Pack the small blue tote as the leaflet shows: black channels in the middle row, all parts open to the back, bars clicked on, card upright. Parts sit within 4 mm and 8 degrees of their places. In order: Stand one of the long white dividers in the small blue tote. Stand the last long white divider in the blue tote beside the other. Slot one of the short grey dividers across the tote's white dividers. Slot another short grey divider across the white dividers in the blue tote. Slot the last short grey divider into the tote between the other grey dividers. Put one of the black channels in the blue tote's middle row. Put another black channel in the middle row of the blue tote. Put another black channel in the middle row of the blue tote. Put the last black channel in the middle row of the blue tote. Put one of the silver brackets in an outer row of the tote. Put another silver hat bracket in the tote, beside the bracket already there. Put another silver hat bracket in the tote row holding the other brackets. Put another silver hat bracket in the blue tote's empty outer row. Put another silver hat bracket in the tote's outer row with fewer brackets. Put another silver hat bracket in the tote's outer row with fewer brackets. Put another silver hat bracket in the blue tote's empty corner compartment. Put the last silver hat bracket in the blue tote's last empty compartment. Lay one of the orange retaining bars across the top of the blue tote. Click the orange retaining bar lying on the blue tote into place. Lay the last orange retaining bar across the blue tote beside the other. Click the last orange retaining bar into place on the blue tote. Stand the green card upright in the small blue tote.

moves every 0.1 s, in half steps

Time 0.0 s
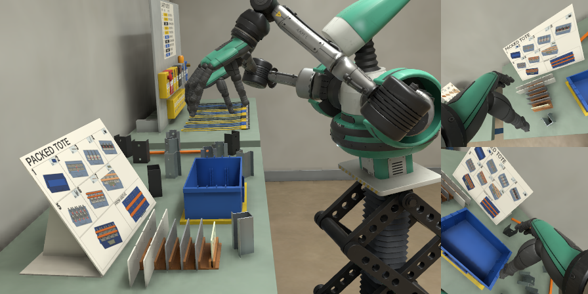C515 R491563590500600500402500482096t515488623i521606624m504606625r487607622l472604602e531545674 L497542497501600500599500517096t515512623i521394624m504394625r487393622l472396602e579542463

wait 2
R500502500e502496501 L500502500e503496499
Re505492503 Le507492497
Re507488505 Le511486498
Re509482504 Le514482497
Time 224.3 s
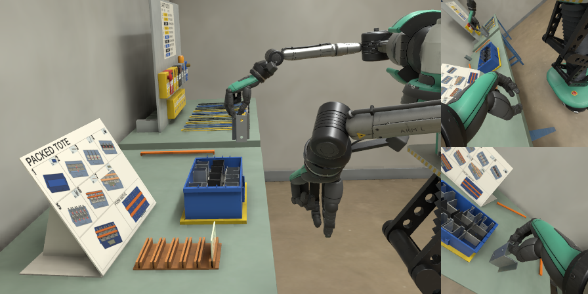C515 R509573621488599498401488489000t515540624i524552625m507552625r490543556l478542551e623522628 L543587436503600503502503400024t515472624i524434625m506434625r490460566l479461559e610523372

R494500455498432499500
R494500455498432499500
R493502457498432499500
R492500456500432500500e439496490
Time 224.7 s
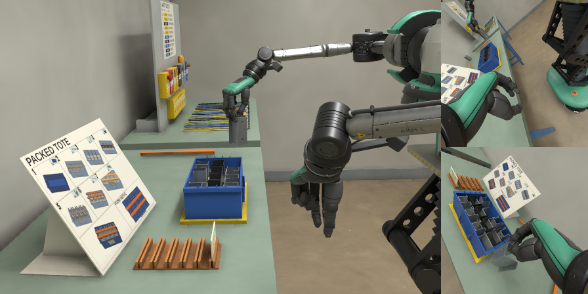C515 R508573612490599492417488446000t515540624i524552625m507552625r490543556l478542551e615523627 L543587436503600503502503400024t515472624i524434625m506434625r490460566l479461559e610523372

R492498456501432498500e436494483
R494498455501432498500e427496479
R494500455501432498500
R494500455500432500500
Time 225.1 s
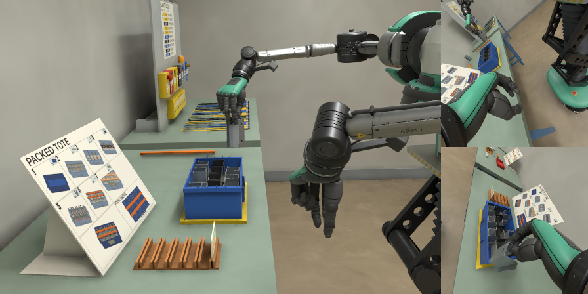C515 R507573603495599489450488414000t515540624i524552625m507552625r490543556l478542551e601522623 L543587436503600503502503400024t515472624i524434625m506434625r490460566l479461559e610523372

R493502457500434500500
R494508459501438498500
R495522468501454498500
R497532479501470498500
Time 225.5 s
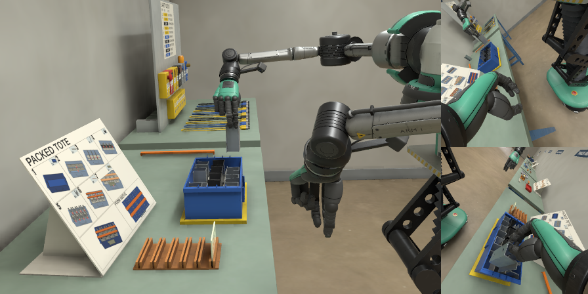C515 R506575595500599488489488401000t515540624i524552625m507552625r490543556l478542551e587524616 L543587436503600503502503400024t515472624i524434625m506434625r490460566l479461559e610523372

R500526490
R499508497502496501500
hold
hold
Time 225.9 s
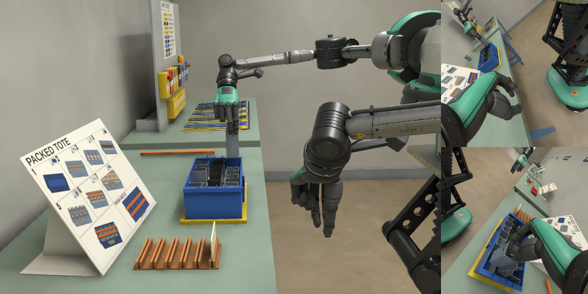C515 R506579594501599489495489401000t515540624i524552625m507552625r490543556l478542551e585525614 L543587436503600503502503400024t515472624i524434625m506434625r490460566l479461559e610523372

hold
hold
hold
R503518499501498498500
R503540499
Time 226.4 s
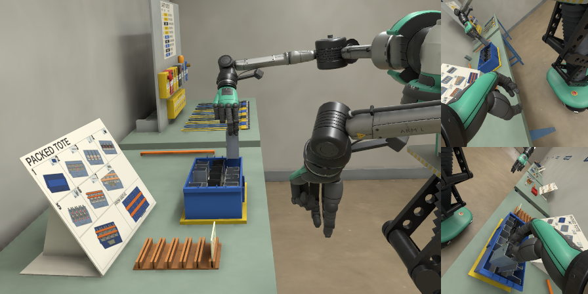C515 R506581594501599489496489401000t515540624i524552625m507552625r490543556l478542551e585526614 L543587436503600503502503400024t515472624i524434625m506434625r490460566l479461559e610523372

R501560498501498498500e490516490
R500566500e490518490
R500568500e491522489
R503568499
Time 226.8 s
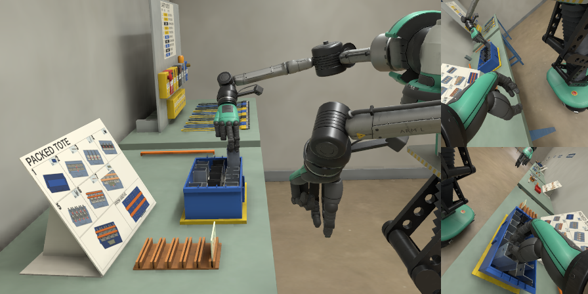C515 R506594594502599489496490401000t515540624i524552625m507552625r490543556l478542551e582530612 L543587436503600503502503400024t515472624i524434625m506434625r490460566l479461559e610523372

R503562499
R501554498
R500540500
R500526500
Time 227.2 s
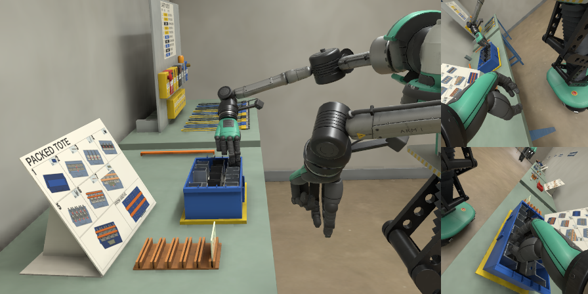C515 R506605594502599489496489401000t515540624i524552625m507552625r490543556l478542551e580535609 L543587436503600503502503400024t515472624i524434625m506434625r490460566l479461559e610523372

R500512500
R500504500
hold
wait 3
R499498502
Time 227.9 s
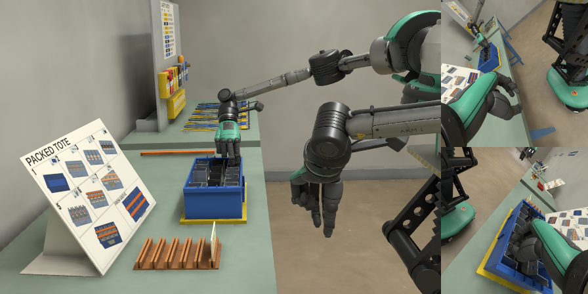C515 R506606593501599490496490401000t515540624i524552625m507552625r490543556l478542551e580536609 L543587436503600503502503400024t515472624i524434625m506434625r490460566l479461559e610523372

hold
R499498502
hold
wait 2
R501500498t502520491i497489495m499490495
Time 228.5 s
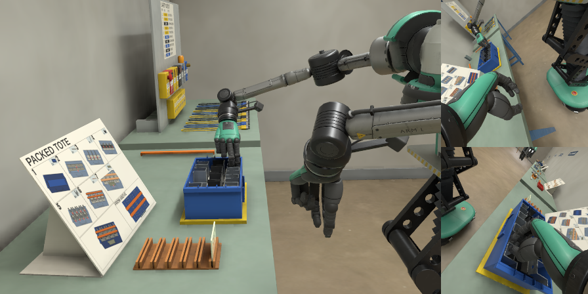C515 R506606594502599490496490401000t515540624i524552625m507552625r490543556l478542551e580536608 L543587436503600503502503400024t515472624i524434625m506434625r490460566l479461559e610523372

Rt500499500i500499500m500499500
R502500501i500501500m500501500
Rt500499500i500502500m499502500
Rt500499500i500502500m500502500
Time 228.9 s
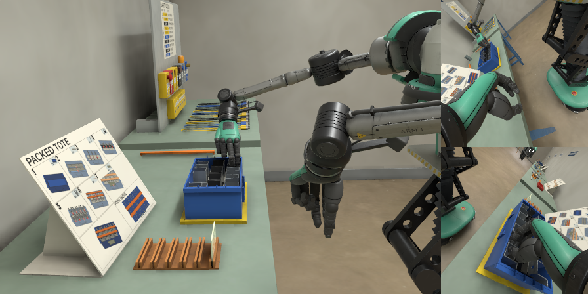C515 R506606594501599490496490401002t515538624i524554626m507554625r490543556l478542551e580536608 L543587436503600503502503400024t515472624i524434625m506434625r490460566l479461559e610523372

Rt500498500i500503500m500502500
R500500500t500495500i500506500m500507500r500499504l500498503
R500498500t500496500m499506500l500499503
R500484500t500498500m499504500r500498507l501498506
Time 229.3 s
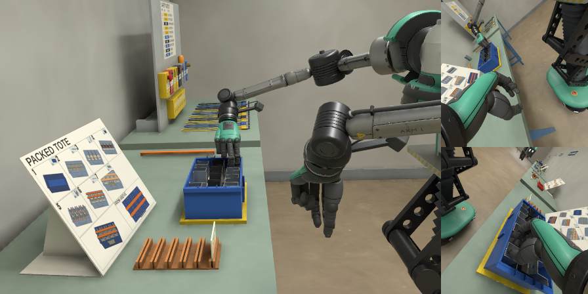C515 R506606594502599490496490401012t515533624i524560625m507560625r490542559l478541554e580536608 L543587436503600503502503400024t515472624i524434625m506434625r490460566l479461559e610523372

R500464500r500500504l501500503
R500448500r500501503l500500503
R500442500i499500500r500500502l500500502
R500450500e508472510
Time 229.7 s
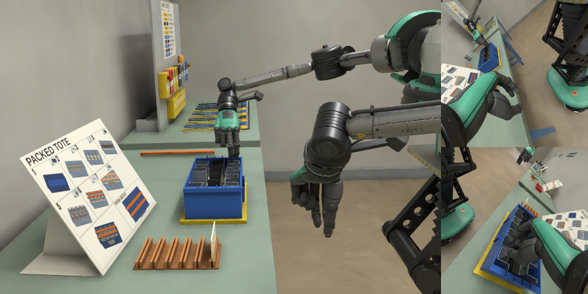C515 R506596594501599490496490401012t515534624i524560626m506560625r490542564l478540558e582533611 L543587436503600503502503400024t515472624i524434625m506434625r490460566l479461559e610523372

R500464500
R501482498r500499501l500500501
Rr500499501
R500498500r500499501
Rr500500501l501499501
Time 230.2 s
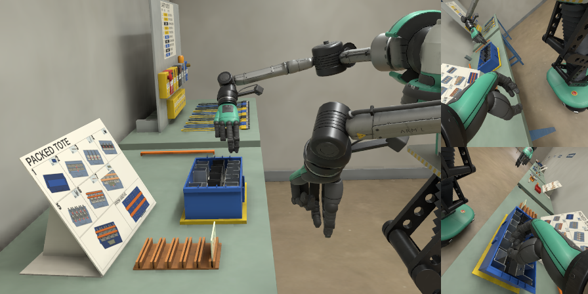C515 R506593594502599490496490401012t515534624i523560626m506560625r490540565l478540559e582530612 L543587436503600503502503400024t515472624i524434625m506434625r490460566l479461559e610523372

Rr500500501
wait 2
R510496517500506500500
R523494537501514503500
R541494564501526503500
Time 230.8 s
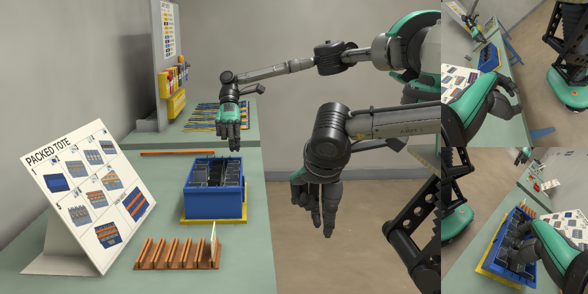C515 R508592597501599490492490401012t515534624i523560626m506560625r490540566l479539560e586529615 L543587436503600503502503400024t515472624i524434625m506434625r490460566l479461559e610523372

R554494581499534504500
R560496592499538504500
R563498596501538506500
R561498595501540506500
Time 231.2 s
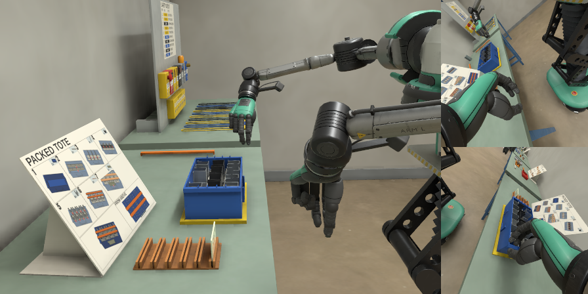C515 R519591614495599491468490406012t515534624i523560626m506560625r490540566l479539560e604528624 L543587436503600503502503400024t515472624i524434625m506434625r490460566l479461559e610523372

R562498593501540506500
R562496593502540504500
R563496596502540504500
R561496595502540504500
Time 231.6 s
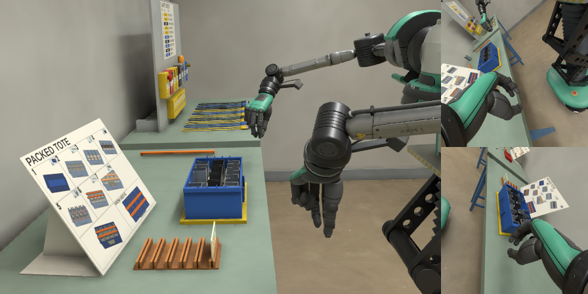C515 R531591633489599494444489418012t515534624i523560626m506560625r490540566l479539560e621525628 L543587436503600503502503400024t515472624i524434625m506434625r490460566l479461559e610523372

R561498595502538504500
R562498593502538504500
R562500593502540504500
R561498595505540503500e551496496 Le502500501
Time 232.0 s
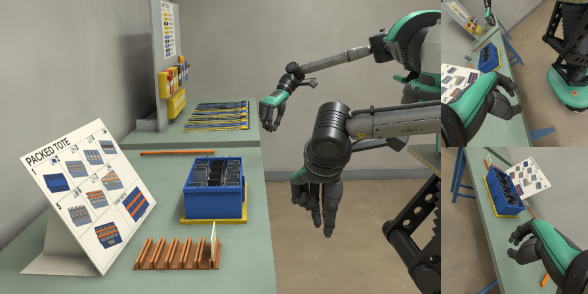C515 R543591653486599498424488436012t515534624i523560626m506560625r490540566l479539560e633522628 L543587436503600503502503400024t515472624i524434625m506434625r490460566l479461559e610523372

R561498595505540503500
R559496594505540503500
R562498593503540502500
R559498594505540503500
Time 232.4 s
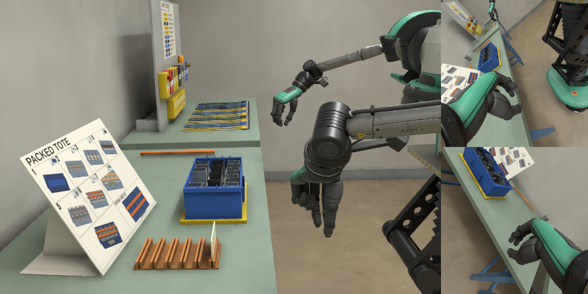C515 R555590672484599505409488459012t515534624i523560626m506560625r490540566l479539560e641521628 L543587436503600503502503400024t515472624i524434625m506434625r490460566l479461559e610523372

R559498594505540503500
R559498594506540502500
R560498592506540502500
R557498587506536502500
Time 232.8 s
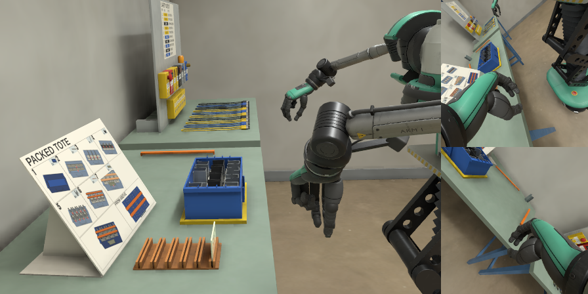C515 R567590691485598513402487486012t515534624i523560626m506560625r490540566l479539560e644521627 L543587436503600503502503400024t515472624i524434625m506434625r490460566l479461559e610523372

R550498580504532501500e497512501
R536498561504526501500e499514502
R525500541503518499500e502512501
R514500519e500504500
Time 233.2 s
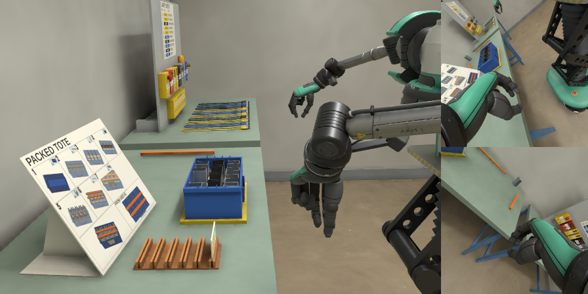C515 R575590704487598518401486504012t515534624i523560626m506560625r490540566l479539560e643523627 L543587436503600503502503400024t515472624i524434625m506434625r490460566l479461559e610523372

Re500502500
R500498500
R500498500500502500500
hold
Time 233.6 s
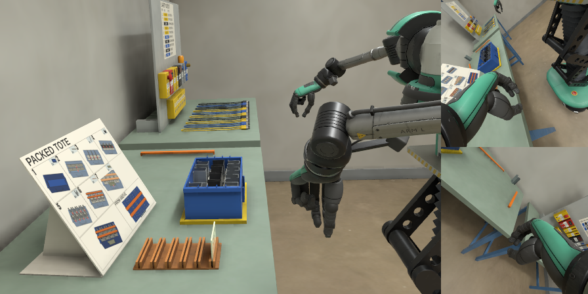C515 R575590705488598518401487505012t515534624i523560626m506560625r490540566l479539560e643524627 L543587436503600503502503400024t515472624i524434625m506434625r490460566l479461559e610523372

R500500500
hold
B500499501
B499497504
B499493508
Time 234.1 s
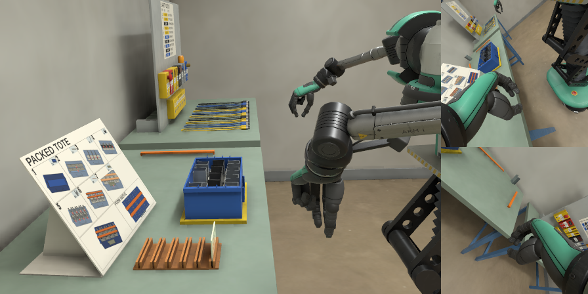C515 R574589705488598518401487505012t515534624i523560626m506560625r490540566l479539560e642524628 L543587436503600503503503400024t515472624i524434625m506434625r490460566l479461559e611523373

B498488512
B498483516
B497480521
B496476525
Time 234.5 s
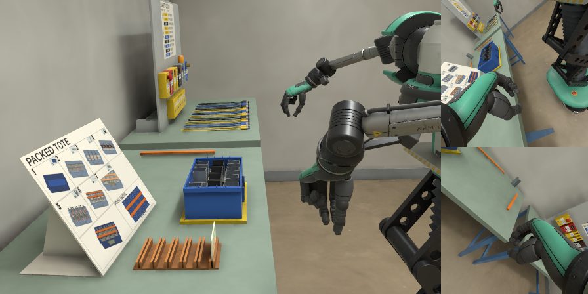C515 R565590709487598517401487500012t515534624i523560626m506560625r490540566l479539560e638524634 L548587439503600503508503400024t515472624i524434625m506434625r490460566l479461559e617523378

B495472529
B495468533
B496465537
B495461540
